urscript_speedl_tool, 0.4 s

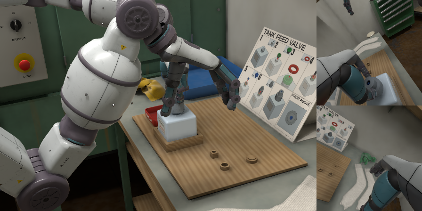R 57 408 856, 1 100 0, 98 -1 18, 119, tips 21 -13 152, 30 130 154, 6 130 155. L 15 559 1247, 0 100 -1, -46 1 89, 18, tips 22 -30 153, 23 -82 155, 9 -56 79. Base. Camera 732, -3 43 90, 100 7 0

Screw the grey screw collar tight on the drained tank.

speedl(in_tool([0.000, 0.000, 0.000, 0.00, 0.00, 0.00]), a=5) # right
rq_move(0) # right
set_thumb([0.000, 0.000, 0.000]) # right
set_index([0.000, 0.000, 0.000]) # right
set_middle([0.000, 0.000, 0.000]) # right
speedl(in_tool([0.000, 0.001, 0.000, 0.02, 0.01, 0.34]), a=5) # left
rq_move(214) # left
set_thumb([-0.005, 0.027, 0.005]) # left
set_index([-0.004, -0.024, 0.005]) # left
set_middle([0.000, 0.003, 0.000]) # left
set_base([0.000, 0.000, 0.000])
